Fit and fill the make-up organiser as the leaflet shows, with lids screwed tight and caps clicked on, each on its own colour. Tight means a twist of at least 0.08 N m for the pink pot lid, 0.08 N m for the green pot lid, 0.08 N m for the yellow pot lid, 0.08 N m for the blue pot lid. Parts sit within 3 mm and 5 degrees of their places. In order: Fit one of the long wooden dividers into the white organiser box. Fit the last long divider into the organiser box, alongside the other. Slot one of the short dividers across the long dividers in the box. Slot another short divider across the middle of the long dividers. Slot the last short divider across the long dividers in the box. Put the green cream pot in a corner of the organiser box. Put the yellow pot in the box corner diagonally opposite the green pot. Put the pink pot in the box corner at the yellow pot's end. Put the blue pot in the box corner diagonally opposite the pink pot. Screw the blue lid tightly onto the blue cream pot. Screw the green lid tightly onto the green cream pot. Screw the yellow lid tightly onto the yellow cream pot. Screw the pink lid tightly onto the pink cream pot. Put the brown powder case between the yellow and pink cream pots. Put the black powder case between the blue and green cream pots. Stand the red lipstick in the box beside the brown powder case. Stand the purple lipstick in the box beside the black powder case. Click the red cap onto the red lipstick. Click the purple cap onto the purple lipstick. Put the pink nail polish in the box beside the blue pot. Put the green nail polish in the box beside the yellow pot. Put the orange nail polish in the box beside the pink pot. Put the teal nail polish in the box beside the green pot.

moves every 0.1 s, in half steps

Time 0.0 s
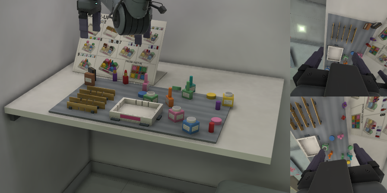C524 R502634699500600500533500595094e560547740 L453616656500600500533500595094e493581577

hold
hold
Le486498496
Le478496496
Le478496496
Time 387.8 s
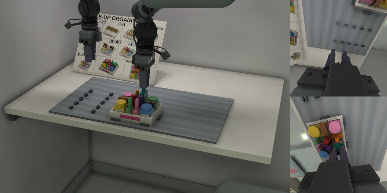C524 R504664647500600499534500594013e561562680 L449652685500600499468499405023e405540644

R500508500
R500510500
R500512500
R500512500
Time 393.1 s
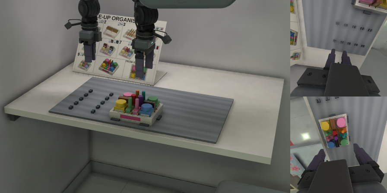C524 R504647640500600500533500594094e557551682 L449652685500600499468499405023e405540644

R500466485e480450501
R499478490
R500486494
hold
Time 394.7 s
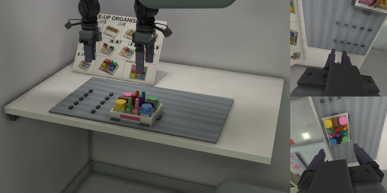C524 R504640637500600500533500594094e554544683 L449652685500600499468499405023e405540644

done
